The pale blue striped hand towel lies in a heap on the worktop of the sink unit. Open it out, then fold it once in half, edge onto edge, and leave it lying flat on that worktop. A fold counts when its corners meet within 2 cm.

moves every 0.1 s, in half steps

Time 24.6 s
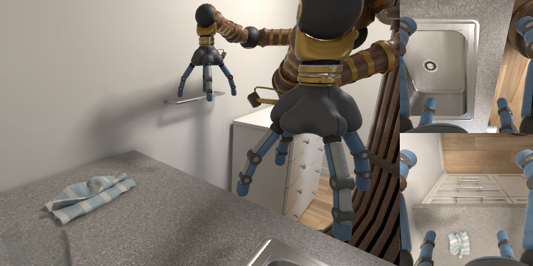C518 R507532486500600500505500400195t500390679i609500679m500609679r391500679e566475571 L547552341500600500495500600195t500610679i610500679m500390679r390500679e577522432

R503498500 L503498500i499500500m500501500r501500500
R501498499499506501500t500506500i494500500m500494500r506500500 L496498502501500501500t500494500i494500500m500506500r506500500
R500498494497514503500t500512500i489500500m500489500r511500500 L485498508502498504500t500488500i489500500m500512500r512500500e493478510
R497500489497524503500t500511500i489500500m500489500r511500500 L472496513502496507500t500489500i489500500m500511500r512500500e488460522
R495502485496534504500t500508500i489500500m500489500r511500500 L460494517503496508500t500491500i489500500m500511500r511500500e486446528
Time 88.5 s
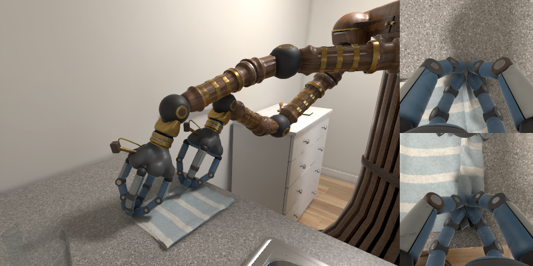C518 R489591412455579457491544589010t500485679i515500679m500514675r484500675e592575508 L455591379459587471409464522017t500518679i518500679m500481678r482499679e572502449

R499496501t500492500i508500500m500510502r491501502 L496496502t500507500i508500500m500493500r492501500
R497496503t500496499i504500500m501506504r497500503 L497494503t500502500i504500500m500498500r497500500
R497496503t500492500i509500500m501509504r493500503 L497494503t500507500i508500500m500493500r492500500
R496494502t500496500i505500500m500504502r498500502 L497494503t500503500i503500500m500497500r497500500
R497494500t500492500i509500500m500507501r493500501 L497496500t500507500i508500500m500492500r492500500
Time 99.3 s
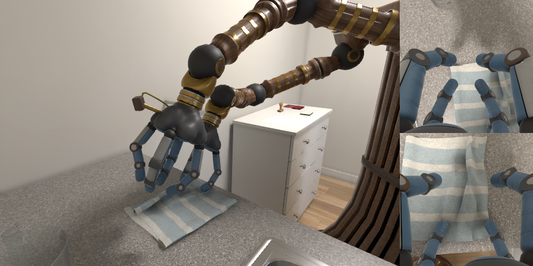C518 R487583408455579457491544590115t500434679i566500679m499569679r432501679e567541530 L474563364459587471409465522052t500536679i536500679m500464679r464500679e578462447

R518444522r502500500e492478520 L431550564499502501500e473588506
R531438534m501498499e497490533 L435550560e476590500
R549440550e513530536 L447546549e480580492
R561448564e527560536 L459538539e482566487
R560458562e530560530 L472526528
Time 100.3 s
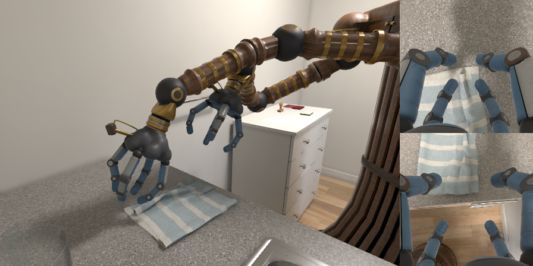C518 R508561431455578457491544589113t500434679i566500679m500566679r434500679e574554547 L453581382459587471409465523052t500536679i536500679m500464679r464500679e572488446

hold
L503498500
R503498500
hold
hold
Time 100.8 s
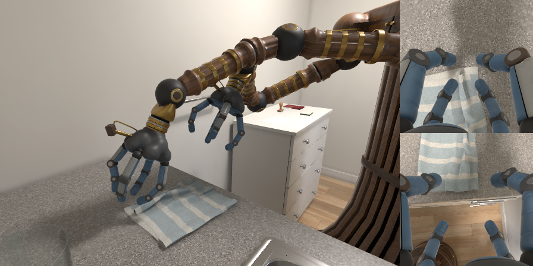C518 R509561432455578457491544589113t500434679i566500679m500566679r434500679e574554547 L453581382459587471409465523052t500536679i536500679m500464679r464500679e572487446

Le495496482
Le494482473
Le493486472
Le494490473
Le495494476
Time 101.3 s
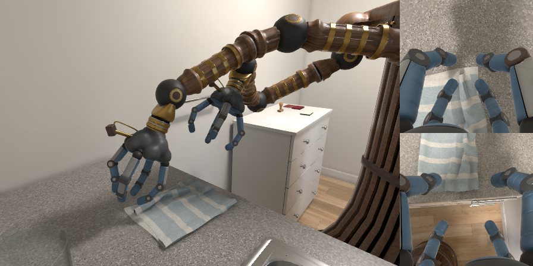C518 R509561432455579457491544589113t500434679i566500679m500566679r434500679e575554547 L453581382459587471409465523052t500536679i536500679m500464679r464500679e571481442

L503508500
L503524500
L503530500
L503528500
L503522500
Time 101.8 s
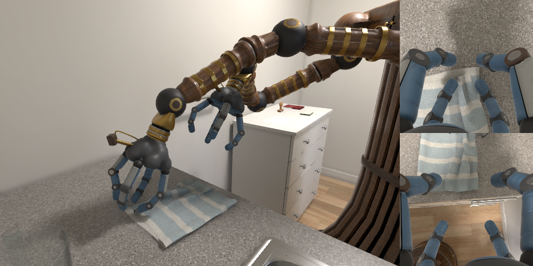C518 R509561432455579457491544589113t500434679i566500679m500566679r434500679e575553547 L453588382459587471409465523052t500536679i536500679m500464679r464500679e571484440

L503516500
L499506501
L493500505e492518479
L490498505e492514473
L489496503e492518476
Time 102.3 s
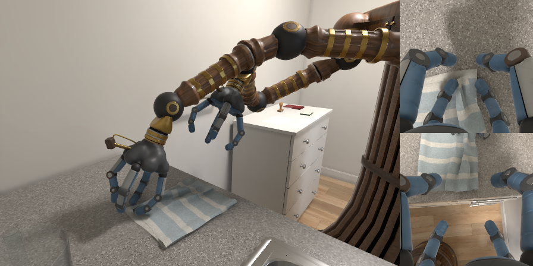C518 R509561432455579457491544589113t500434679i566500679m500566679r434500679e574554547 L450590383459587471409465523052t500536679i536500679m500464679r464500679e570486438

L489496503e493520478
L489498503e493524478
L489498503e495522476
L490498505
hold
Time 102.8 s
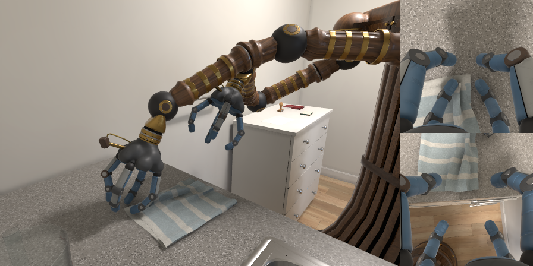C518 R509561432455579457491544589113t500434679i566500679m500566679r434500679e574554547 L447590384459587471409465523052t500536679i536500679m500464679r464500679e569488434

hold
L503496500
hold
hold
L500498503
L497498506e495516482
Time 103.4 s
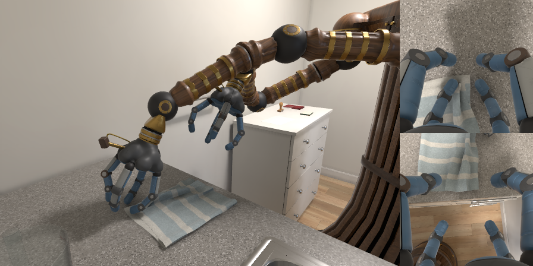C518 R509561432455579457491544589113t500434679i566500679m500566679r434500679e574554547 L446589384459587471409465523052t500536679i536500679m500464679r464500679e568489434

L496498504e495514476
L497496503
L500490503
L501480501
R503498500 L506468500e499504501
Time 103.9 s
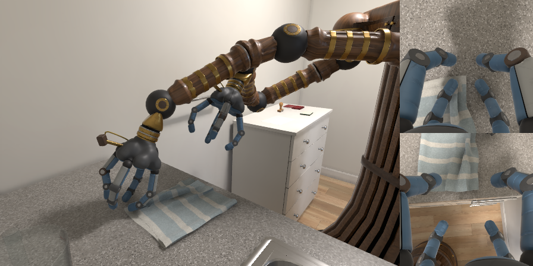C518 R509561432455579457491544589113t500434679i566500679m500566679r434500679e574554547 L445588385459587471409465523052t500536679i536500679m500464679r464500679e568488433

L508460497e502502510
L513456498e503496514
L517458496e506490514
L518468495e503496511
L515478495e502504507
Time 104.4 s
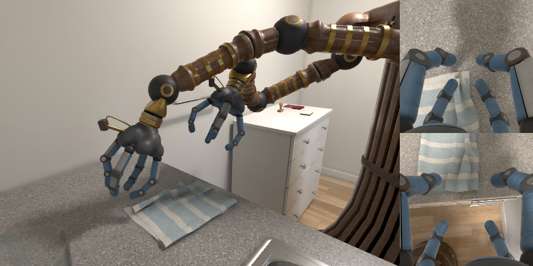C518 R509561432455579457491544589113t500434679i566500679m500566679r434500679e575554547 L448578384459587471409465523052t500536679i536500679m500464679r464500679e570482439

L508486497e499510499
Le497514494
hold
hold
hold
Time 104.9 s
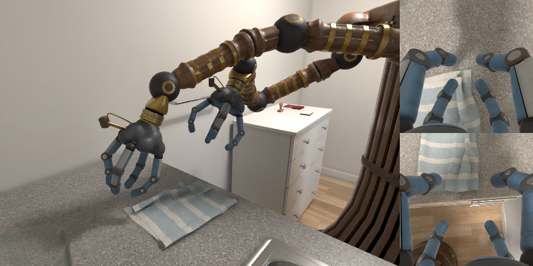C518 R509561432455579457491544589113t500434679i566500679m500566679r434500679e575553547 L449577384459587471409465523052t500536679i536500679m500464679r464500679e571481440

hold
Le495502479
hold
L507500495501498501500e495502482
L515510489501492501500
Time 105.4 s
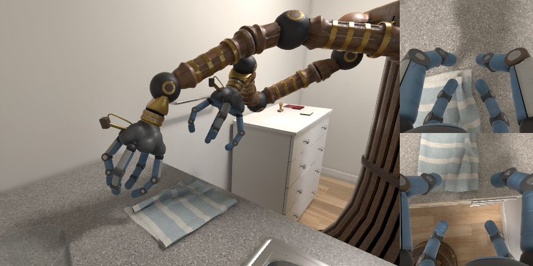C518 R509561432455579457491544589113t500434679i566500679m500566679r434500679e574554547 L449577383459587471409464522052t500536679i536500679m500464679r464500679e571479438

L520516483500488500500
L521524486500486500500e494530497
L519528488500488500500e494532497
L514530491500492500500e494534495
L510532495e491534489
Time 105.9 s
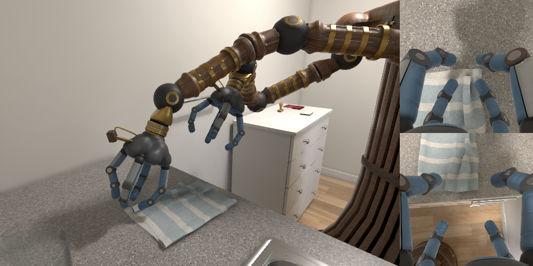C518 R509561432455579457491544589113t500434679i566500679m500566679r434500679e575554547 L453585380462587467407464512052t500536679i536500679m500464679r464500679e571482439

L506528497e492532488
L504522498e494526486
L503514500e494522486
L503508500500498500500t500503500i503500500m500497500r497500500e494518483
L500502500500496500500e495516482
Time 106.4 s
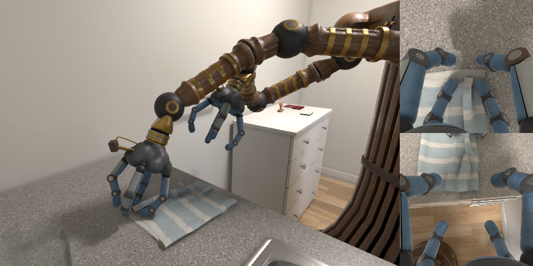C518 R509561432455579457491544589113t500434679i566500679m500566679r434500679e575554547 L454590380463587467407465512055t500538679i537500679m500463679r463500679e570485437

L499498499499496501500e492516482
Le494514486
L501498501500498500500e495510482
Le493508478
L501496499t500503500i503500500m500497500r497500500
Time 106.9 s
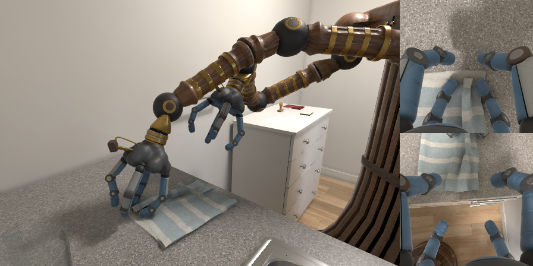C518 R509561432455579457491544589113t500434679i566500679m500566679r434500679e575554547 L453590380463586466407465510058t500539679i539500679m500461679r461500679e569484435

L499496499500496500500
L497496500500494500500t500505500i505500500m500495500r494500500
L497496500500496500500t500503500i503500500r496500500
L499496499500496500500t500504500i505500500m500495500r495500500
L499494499500496500500t500503500
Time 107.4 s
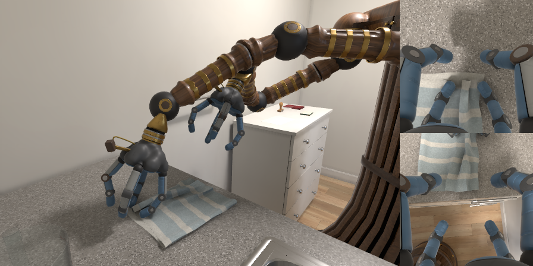C518 R509561432455579457491544589113t500434679i566500679m500566679r434500679e575554547 L452590379465587464407465506070t500545679i545500679m500455679r455500679e569486434

L497494500501496501500
hold
hold
hold
L503484500
L504468498e500508506
